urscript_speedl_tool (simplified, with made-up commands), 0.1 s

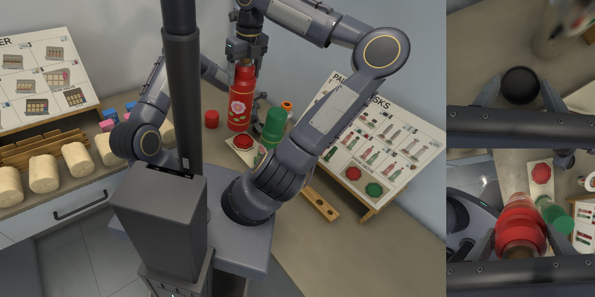R 78 385 656, 1 100 0, 86 0 51, 78. L 208 771 880, 53 85 1, 3 0 -100, 63. Base. Camera 819, 3 73 68, 100 -4 0

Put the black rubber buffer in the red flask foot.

right: speedl(in_tool([0.000, -0.005, -0.001, 0.00, 0.00, 0.00]), a=5)
right: rq_move(101)
left: speedl(in_tool([-0.031, 0.115, -0.141, -0.25, -0.02, 0.43]), a=5)
left: rq_move(134)
set_base([0.000, 0.000, 0.00])
